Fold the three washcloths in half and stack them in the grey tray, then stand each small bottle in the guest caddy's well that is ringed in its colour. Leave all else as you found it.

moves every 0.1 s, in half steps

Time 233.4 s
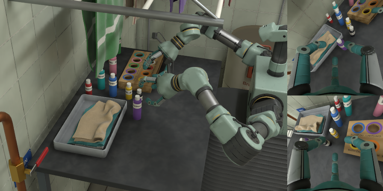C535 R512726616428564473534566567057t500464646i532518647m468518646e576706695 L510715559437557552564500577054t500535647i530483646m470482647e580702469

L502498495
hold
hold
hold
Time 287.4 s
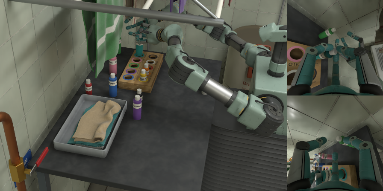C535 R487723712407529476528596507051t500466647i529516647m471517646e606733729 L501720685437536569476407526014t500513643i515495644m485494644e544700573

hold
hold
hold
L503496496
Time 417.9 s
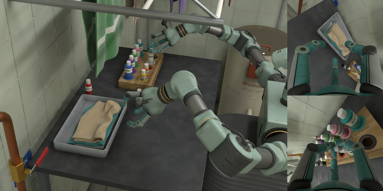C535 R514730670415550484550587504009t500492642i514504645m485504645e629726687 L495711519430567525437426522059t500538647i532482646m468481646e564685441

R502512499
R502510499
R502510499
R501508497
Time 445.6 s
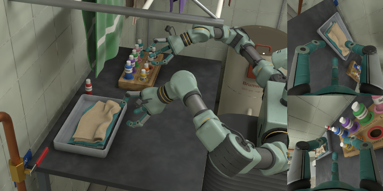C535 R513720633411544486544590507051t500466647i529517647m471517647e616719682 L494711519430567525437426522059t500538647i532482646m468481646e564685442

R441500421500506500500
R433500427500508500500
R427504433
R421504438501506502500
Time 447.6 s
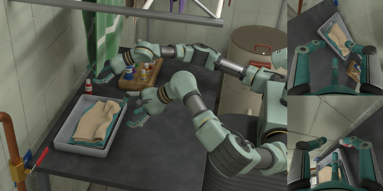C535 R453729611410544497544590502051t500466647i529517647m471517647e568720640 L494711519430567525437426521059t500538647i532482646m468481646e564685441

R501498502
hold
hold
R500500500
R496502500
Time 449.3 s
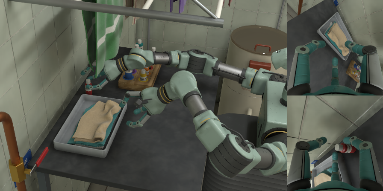C535 R446737611410544497544590502051t500466647i529517647m471517647e565725634 L494711519430567525437426521059t500538647i532482646m468481646e564685441

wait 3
R504498503
hold
hold
R506496503t500501500i498498500m502499500
R508496502t500505499i494496498m506496498
R508496502t500505500i495497500m504497500
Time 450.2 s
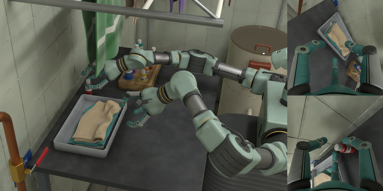C535 R446737611410544497544590502044t500469646i526515646m474515646e565725635 L494711519430567525436426521059t500538647i532482646m468481646e564685441

Rt500505500i496498500m504498500
Rt500504501m502499501
Rt500503499i496498499m504498499
Rt500501500i499499500m501499500
Rt500503499i496498499m504498499
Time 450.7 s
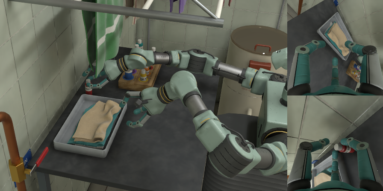C535 R447737611410544497544590502035t500474646i522513646m478513646e565725635 L494711519430567525436426521059t500538647i532482646m468481646e564685441

Rt500502501i498499501m502499501
Rt500502499i498499499m502499499
Rt500506498i493496497m507496497
Rt500502499i498499499m502499499
Rt500503499i496497499m504497499
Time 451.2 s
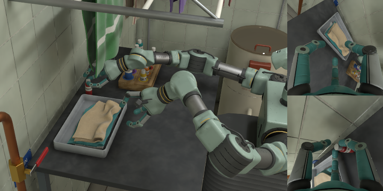C535 R447737611410544497544590502023t500479645i517510644m483510644e565725635 L494711519430567525437426521059t500538647i532482646m468481646e564685441

Rt500497502i503502502m497502502
Rt500501500i498499500m502499500
Rt500506498i493496497m507496497
Rt500509497i490494495m511494495
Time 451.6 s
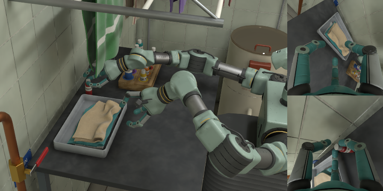C535 R447737611410544497544590502021t500481645i516509645m484509645e565725635 L494711519430567525437426521059t500538647i532482646m468481646e564685441

Rt500504499i494497498m506497498
Rt500502499i492497497m508497497
Rt500501500
Rt500502499m508497496
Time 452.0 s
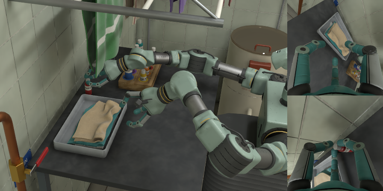C535 R447737611410544497544590502015t500486643i515506644m485506644e565725635 L494711519430567525437426521059t500538647i532482646m468481646e564685441

Ri491498496
hold
hold
hold
hold
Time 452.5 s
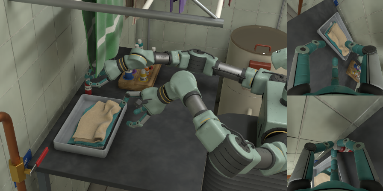C535 R447737611410544497544590502014t500487643i515505644m485505644e565725635 L494711519430567525437426521059t500538647i532482646m468481646e564685441

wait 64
R504490500502500499500
R506482499
R512470498503498496500
R523462497504498495500
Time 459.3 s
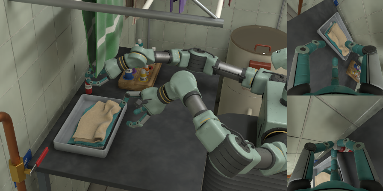C535 R447735611411545497545589503014t500487643i515505644m485505644e565724635 L494711519430567525436426521059t500538647i532482646m468481646e564685441

R543460495
R562464493
R579470494
R586476494e541478564
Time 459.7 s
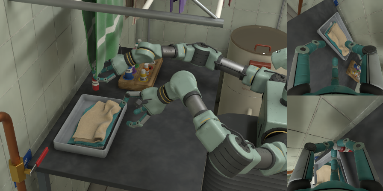C535 R457730610411546498546589505014t500487643i515505644m485505644e569720642 L494711519430567525437426521059t500538647i532482646m468481646e564685441

R587480494
R589484493
R591490492
R590490490
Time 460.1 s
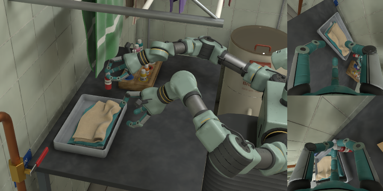C535 R470728609411546498545589505014t500487643i515505644m485505644e576717651 L494711519430567525437426521059t500538647i532482646m468481646e564685441

R590492490
R588492491
R589492493
R590494494
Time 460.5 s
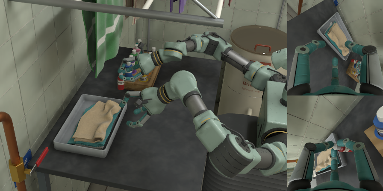C535 R484727607411546498546589505014t500487643i515505644m485505644e582715659 L494711519430567525437426521059t500538647i532482646m468481646e564685441

R590494499
R589494504
R589494509
R589496513499502498500e546486534
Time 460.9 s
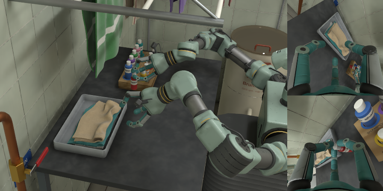C535 R498726608411546498546589505014t500487643i515505644m485505644e589713665 L494711519430567525437426521059t500538647i532482646m468481646e564685441

R589494518e552484538
R586494524500504500500
R582496533500504500500
R576498543502504499500
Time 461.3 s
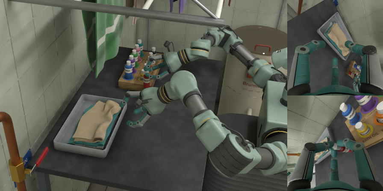C535 R512726612411546499546589503014t500487643i515505644m485505644e598711671 L494711519430567525437426521059t500538647i532482646m468481646e564685441

R564498556502506499500
R554498566500508500500
R543496575500508500500
R536498578499510498500
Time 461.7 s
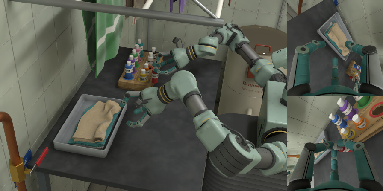C535 R520726623411546503546589502014t500487643i515505644m485505644e608712678 L494711519430567525437426522059t500538647i532482646m468481646e564685441

R530498581499510498500
R527498583500510500500
R522498583500510500500
R517498586500512500500
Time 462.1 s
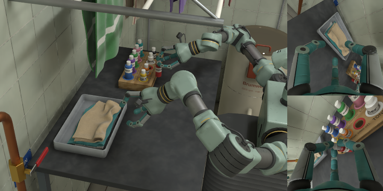C535 R524726636412546508546589499014t500487643i515505644m485505644e619716683 L494711519430567525437426522059t500538647i532482646m468481646e564685441

R508498587500512500500
R498498585500512500500e539512513
R481498578500514500500
R464500567500514500500
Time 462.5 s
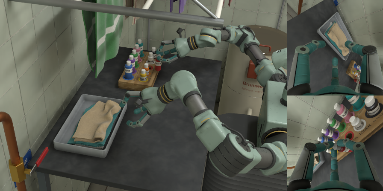C535 R523726649412546514546589496014t500487643i515505644m485505644e625718685 L494711519430567525437426522059t500538647i532482646m468481646e564685441

R452502551500512500500
R448504535502510499500
R455502522
R465500512501504502500
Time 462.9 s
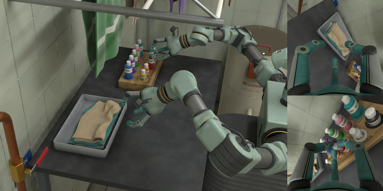C535 R515727655414547518547588494014t500487643i515505644m485505644e621719684 L494711519430567525437426522059t500538647i532482646m468481646e564685442

R480498504
hold
R497498499
hold
hold
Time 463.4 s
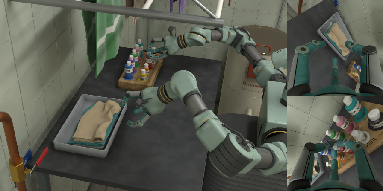C535 R513727656413546519546589493014t500487643i515505644m485505644e620719683 L494711519430567525437426522059t500538647i532482646m468481646e564685442

hold
hold
hold
R501496497
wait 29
R501498497500502500500
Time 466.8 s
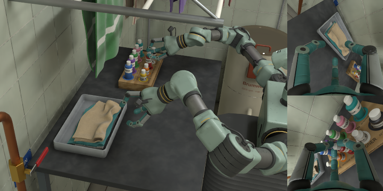C535 R513727656413546519546589493014t500487643i515505644m485505644e619719683 L494711519430567525437426522059t500538647i532482646m468481646e564685442

R499502498
hold
R499504498501502502500
R502504499
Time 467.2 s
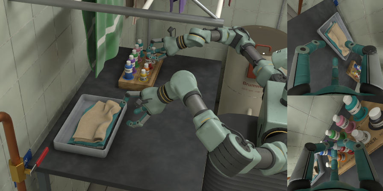C535 R512728656413546520545589493014t500487643i515505644m485505644e619719683 L494711519430567525437426522059t500538647i532482646m468481646e564685442

R502506499
R502506499
R502508499
R502510499
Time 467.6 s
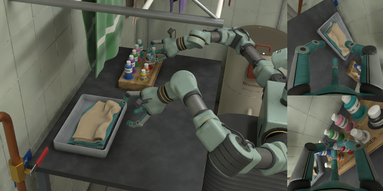C535 R512730656413545520545589493014t500487643i515505644m485505644e619720683 L494711519430567525437426522059t500538647i532482646m468481646e564685442

R502512499
R502512499
R504512498
R504510498
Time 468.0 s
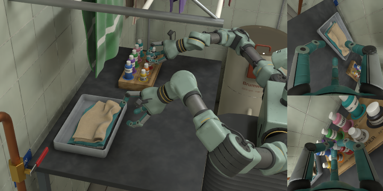C535 R512732656413546520545589493014t500487643i515505644m485505644e619721684 L494711519430567525437426522059t500538647i532482646m468481646e564685442

R502510499
R502510499
R502510499
R502508499
